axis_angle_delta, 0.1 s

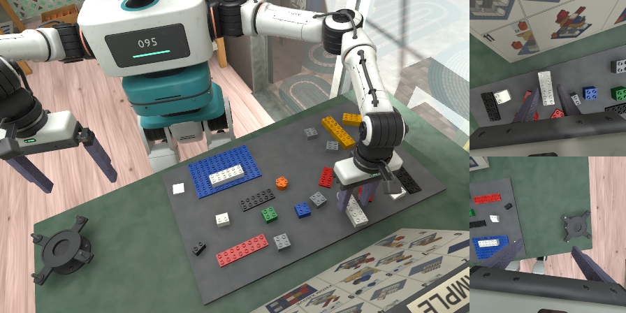R 495 -154 237, 0 0 -100, 0 -100 0, 128. L 550 446 46, 0 0 -100, 14 -99 0, 47. Base. Camera 895 177 718, -64 0 -77, 13 99 -10

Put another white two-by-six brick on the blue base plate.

right position: 0.0 0.0 0.0
left position: 0.0 -0.1 -1.3; rotation: 0.22 -0.54 -0.81 0.1
base: 0.0 0.0 0.0
